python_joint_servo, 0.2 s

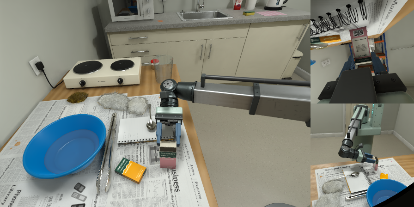R joints -65 84 128 167 69 -106 78, 184 740 93, -94 11 -32, -12 -99 0, 52. Camera -138 768 521, 78 1 -63, -3 -100 -5
arm.servo_j([-1.128, 1.473, 0.128, 0.167, 1.205, -1.843, 1.368])
arm.gripper.move(0.052)

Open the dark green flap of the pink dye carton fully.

arm.servo_j([-1.131, 1.470, 0.129, 0.167, 1.202, -1.841, 1.370])
arm.gripper.move(0.050)
